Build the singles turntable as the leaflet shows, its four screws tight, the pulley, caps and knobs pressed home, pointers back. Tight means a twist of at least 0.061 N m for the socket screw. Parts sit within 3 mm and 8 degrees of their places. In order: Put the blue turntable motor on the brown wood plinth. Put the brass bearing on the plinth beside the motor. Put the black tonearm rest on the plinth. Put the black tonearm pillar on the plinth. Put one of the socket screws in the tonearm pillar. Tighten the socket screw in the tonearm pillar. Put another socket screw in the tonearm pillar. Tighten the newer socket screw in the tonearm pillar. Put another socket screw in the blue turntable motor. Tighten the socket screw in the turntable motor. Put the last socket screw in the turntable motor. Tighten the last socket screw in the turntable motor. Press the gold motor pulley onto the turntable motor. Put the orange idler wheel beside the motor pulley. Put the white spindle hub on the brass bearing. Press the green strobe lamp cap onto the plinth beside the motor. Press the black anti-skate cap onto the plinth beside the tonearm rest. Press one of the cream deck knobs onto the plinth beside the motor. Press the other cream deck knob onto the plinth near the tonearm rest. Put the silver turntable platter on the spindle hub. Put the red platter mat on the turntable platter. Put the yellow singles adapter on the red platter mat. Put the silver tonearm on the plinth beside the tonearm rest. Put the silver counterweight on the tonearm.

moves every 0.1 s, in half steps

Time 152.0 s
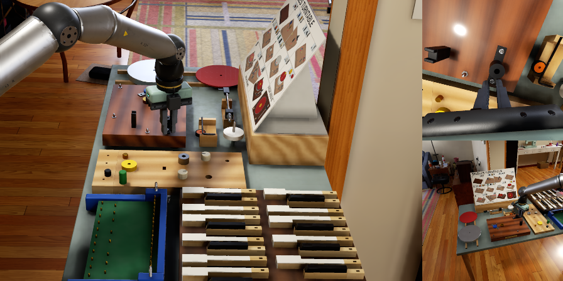C531 R482716616500600499586500550012e428621553

R506500503500392500500
R503500503500432500500
R501500501
hold
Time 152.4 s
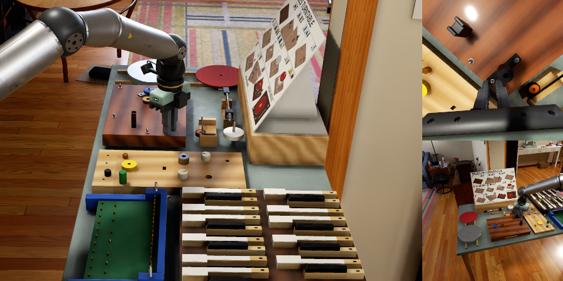C531 R483716617500600499559500581012e431623551

hold
R499500499500550500488
R494500497500598500500
R491500497500614500500
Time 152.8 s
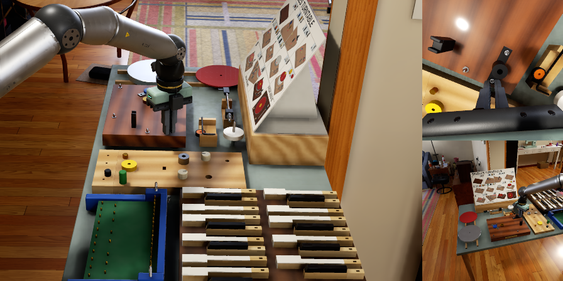C531 R482716616500600499589500545007e429622552

R492500500500616500500
R493500501500618500500e470494524
R493500504500618500500
R494500506500618500500
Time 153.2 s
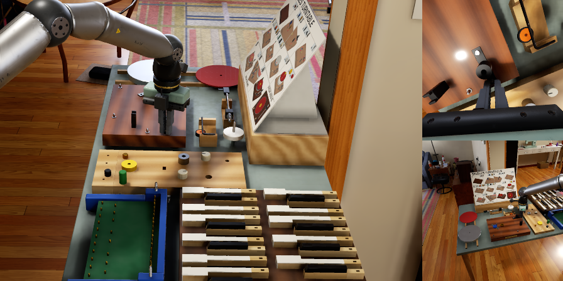C531 R480716616499600499591500459007e424620557

R496498507501608499500
R500498506501568499500
hold
hold
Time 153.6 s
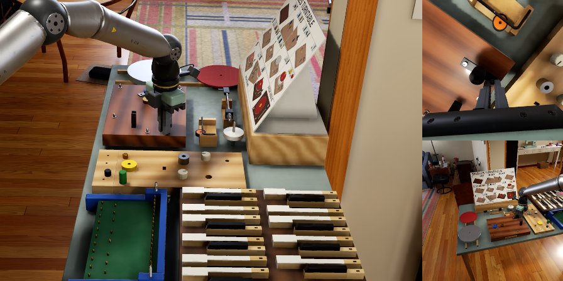C531 R480716617499600499567500425007e421620559

hold
R506498500501450499515
R508498497501402499506
R510498499500384500500
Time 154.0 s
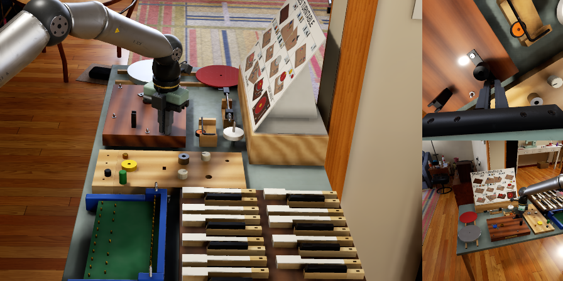C531 R480716616499600499593500463007e423620557

R510498499500380500500
R510498501501380499500
R510500504501380499500
R507502504500382500500
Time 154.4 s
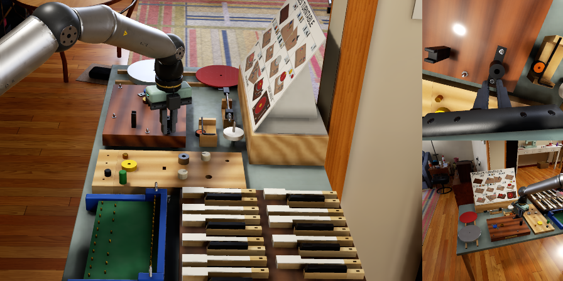C531 R482716617501600499586500551013e428621553

R506502503500392500500
R503500503500434500500
R501500501500476500500
hold
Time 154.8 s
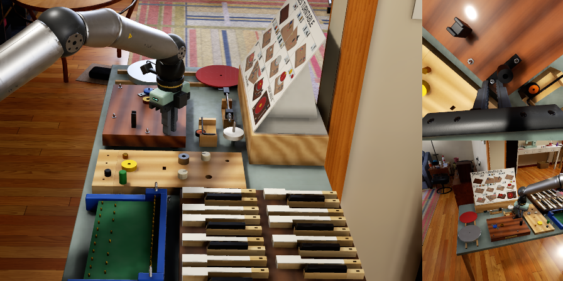C531 R483716617501600499558500581013e431623551

hold
R497500497500552500487
R496500496500600500500e477490517
R493500496500614500500
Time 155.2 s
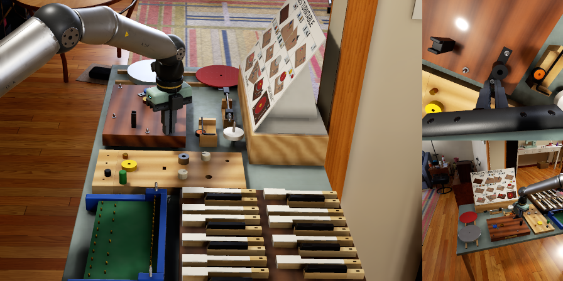C531 R482716616500600499589500545007e429622553

R493500499500616500500
R492500500500618500500
R493500501500618500500
R494500503500616500500
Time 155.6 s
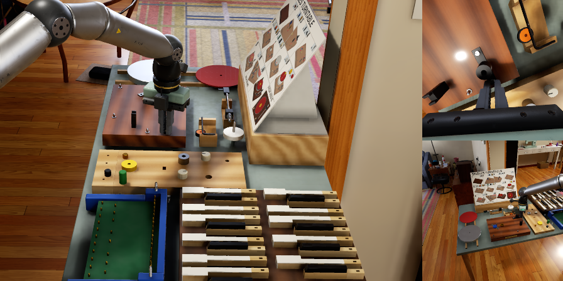C531 R481716616500600499595500469007e424620557

R496500504500608500500
R499500504500568500500
R501500501500524500500
hold
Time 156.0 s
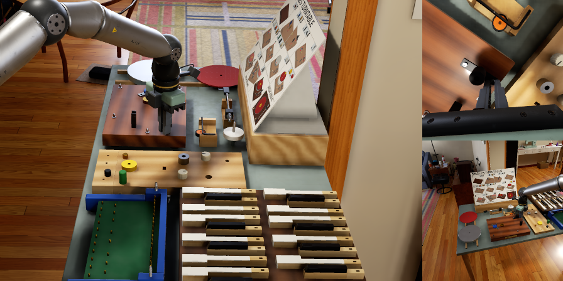C531 R480716617499600499566500425007e421620559

hold
R503500500500498500514
R503500500501498499506
R500500500500492500500
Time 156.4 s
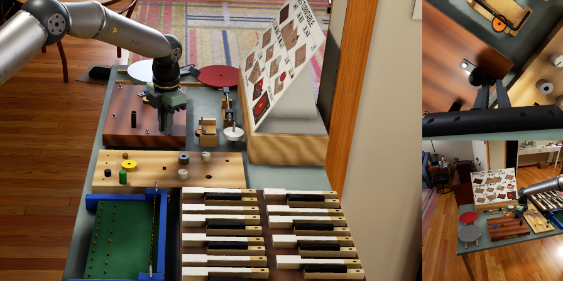C531 R480716617499600500566500425013e421620559

R501498501500462500500
R506500503500430500500
R507500499500416500500
R504500499500414500500
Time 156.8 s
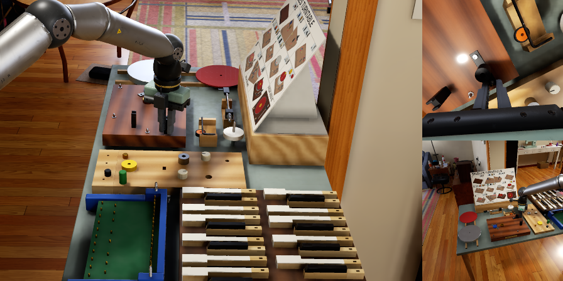C531 R481716617500600499595500468013e424621557

R504500499500414500500
R503500500500418500500e508502491
R500500500500450500500
R499500501500484500500
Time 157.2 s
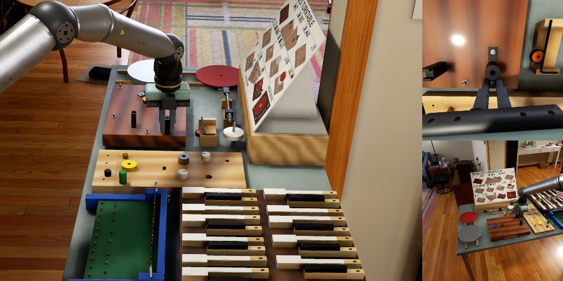C531 R481716617500600499599500515013e426621555

R500500500
hold
R500500500500500500487
hold
hold
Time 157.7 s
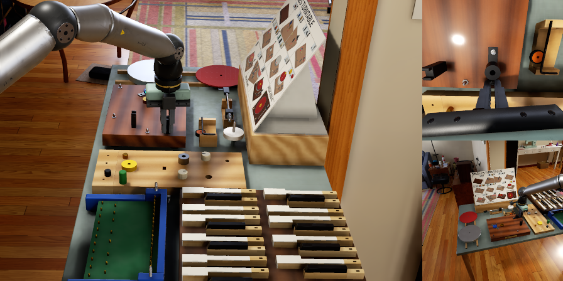C531 R481716617500600499599500515006e426621555

hold
R500500500500504500500
R499500499500522500500
R499500499500542500500
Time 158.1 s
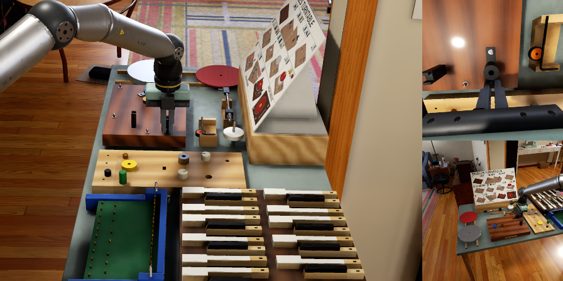C531 R481716617500600500600500508006e426621555

R499500499500552500500
R497500500500554500500
R497500500500554500500
R500500500500550500500
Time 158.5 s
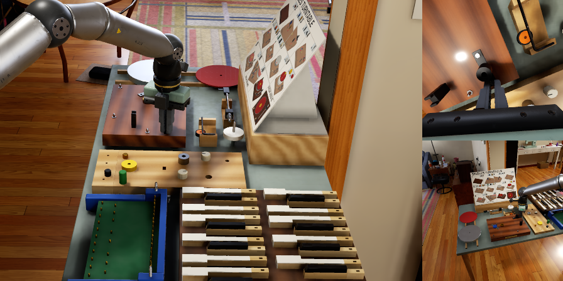C531 R481716617500600500593500464006e424621557

R500500500500530500500
hold
hold
R501500499500500500514
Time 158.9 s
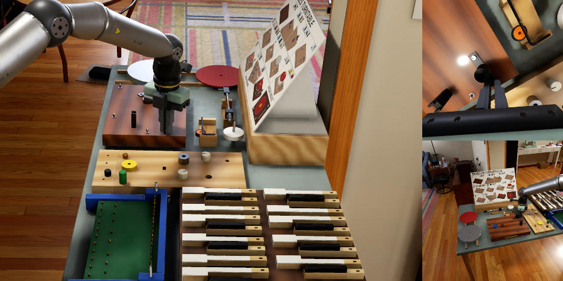C531 R481716617500600500590500456007e423621557

R501500499500500500506
hold
R499500501
hold
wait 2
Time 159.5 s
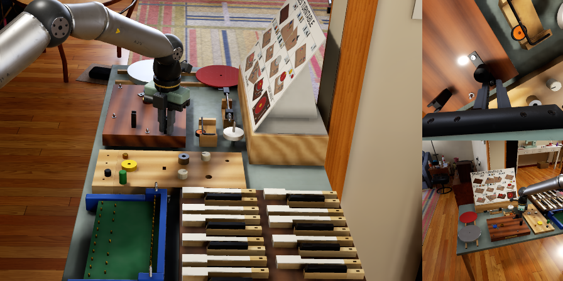C531 R481716617500600500590500456012e423621557

R500500500500466500500
R501500499500432500500
R504500499500422500500
R503500500500426500500
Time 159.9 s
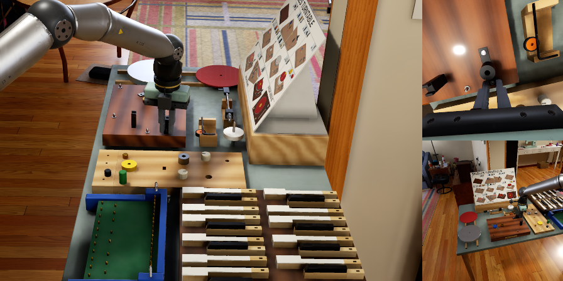C531 R481716617500600500599500487012e425621555

R503500500500454500500
R500500500500484500500
hold
hold
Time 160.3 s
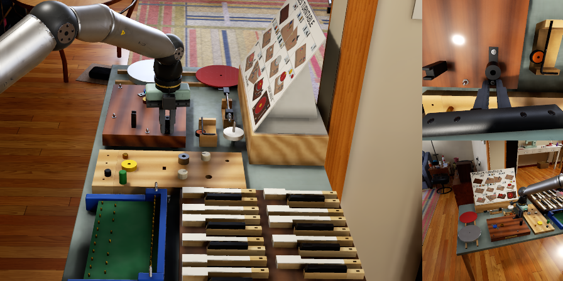C531 R481716617500600500599500516012e427621554

R500500500500500500488
hold
hold
hold
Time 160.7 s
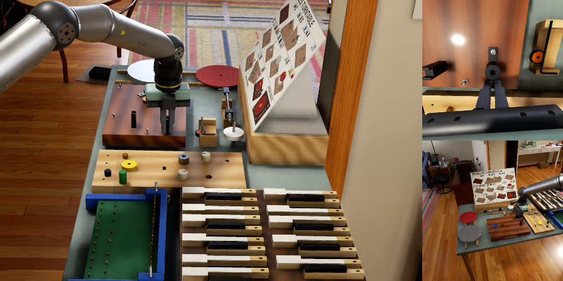C531 R481716617500600500599500516007e427621554

R500500500500504500500
R499500499500524500500
R497500500500544500500
R497500500500552500500
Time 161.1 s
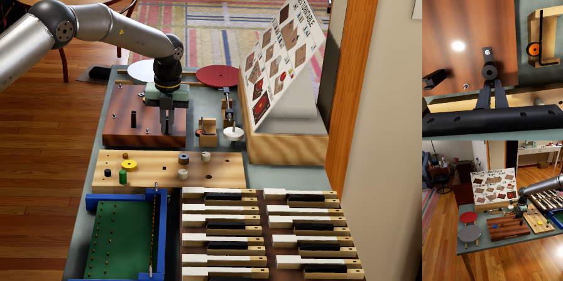C531 R481716617500600500600500494007e426621555

R497500500499554501500
R499502501499554501500
R499502501500550500500
R500502500500530500500
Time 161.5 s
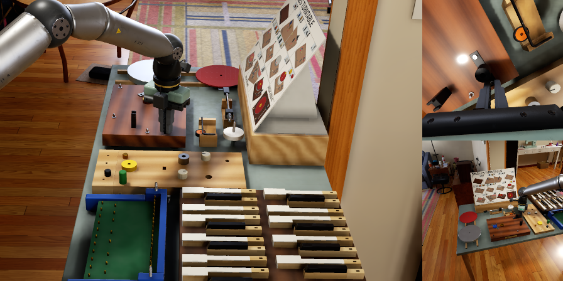C531 R481716617500600500590500457006e424621557

hold
hold
R500502500500500500515
R500502500500500500506
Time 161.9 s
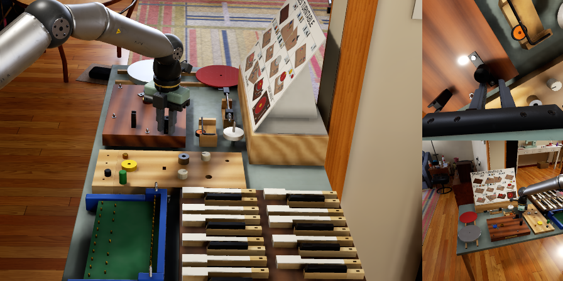C531 R481716617499600499589500455021e424621557

hold
hold
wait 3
R500500500500500500506
hold
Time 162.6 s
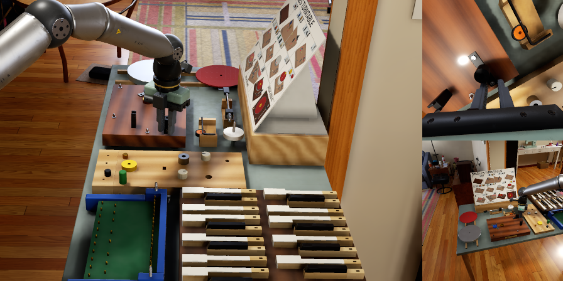C531 R481716617500600499590500456018e424621557

hold
hold
R500486497
R501464493500504500500
R504456470500510500500
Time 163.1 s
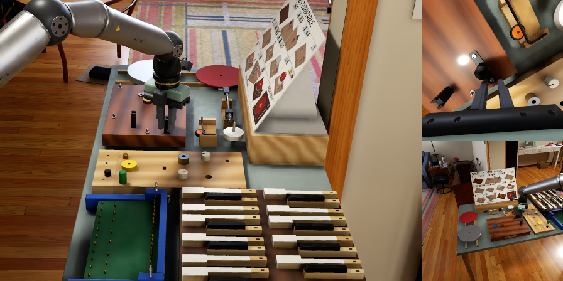C531 R481714617499600499589500455018e423619556

R508468432500520500500e487442470
R511480404500528500500
R508490395500532500500
R506494394500536500500
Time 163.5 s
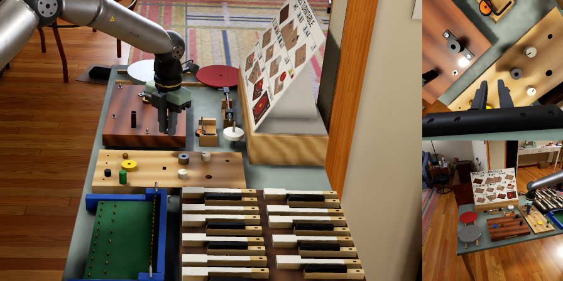C531 R483707598500600500579500438018e421605548

R509496394500538500500
R509496397499536501500
R508500398499536501500
R508504398500534500500
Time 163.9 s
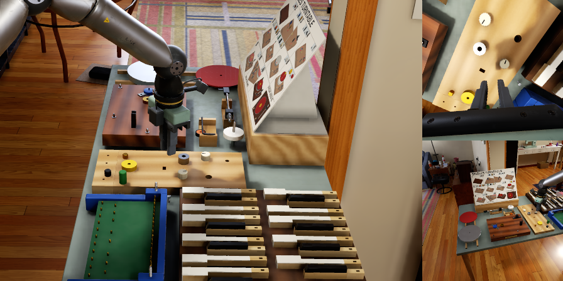C531 R484707575499600500558500419018e420596538

R508508395500532500500
R508526415499526501500
R505558449499516501500
R504568479499508499500
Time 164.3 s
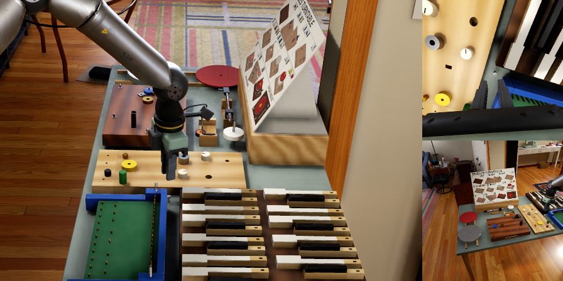C531 R486711558499600500542500409018e423595533

R501552493
R500530497500500500500
R501516499
R500508500
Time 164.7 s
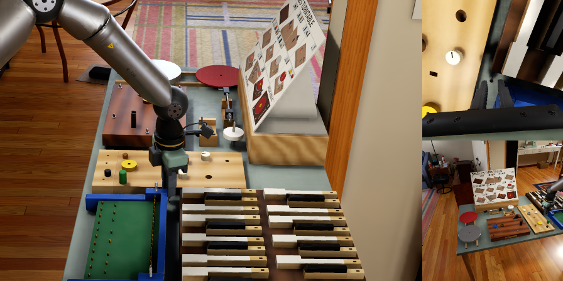C531 R486721556499600500540500409018e426599534

hold
hold
hold
R501510501
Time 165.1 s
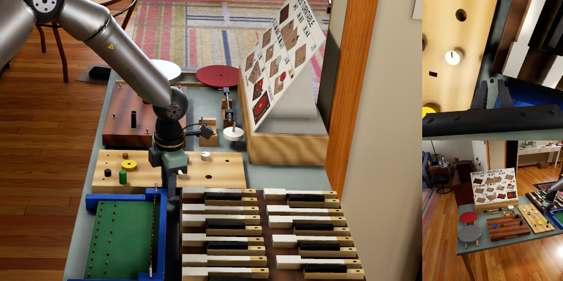C531 R486722556499600500541500409018e426599534

R501518501
R501518501
R500510500
R499506501
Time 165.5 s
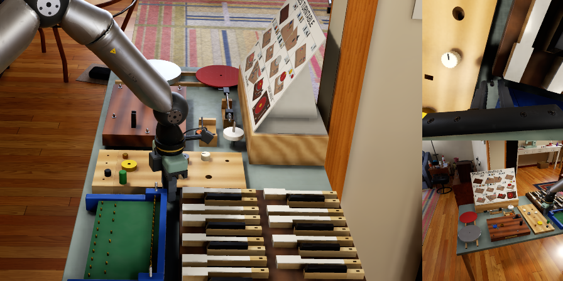C531 R486725556499600500541500409018e428601535

R499504501
hold
hold
R500500500500500500482
hold
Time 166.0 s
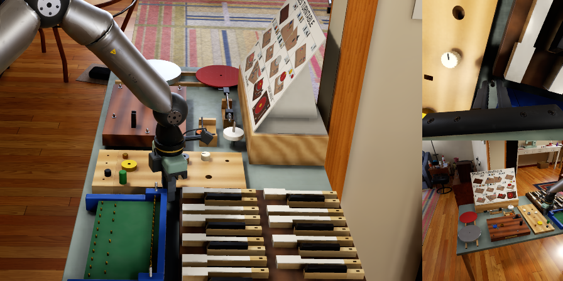C531 R486726557499600500541500409007e428601535

hold
hold
R500496500
R500476500
R499450501e475474497
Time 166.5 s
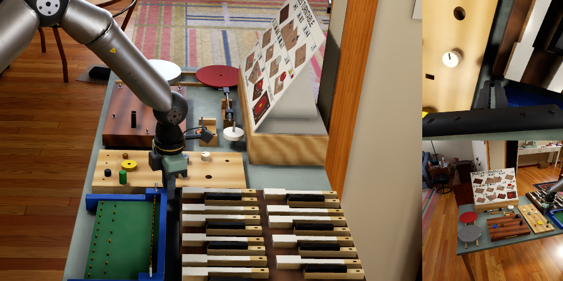C531 R486724557500600500541500409007e427600535

R497424509
R494408520
R486410534
R480428545
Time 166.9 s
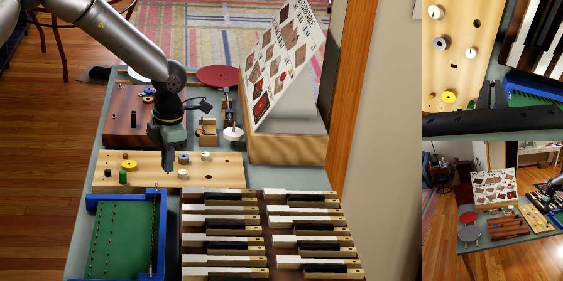C531 R485705561500600500540500409007e418592533

R483460540
R490490527
R494502517
R497500511
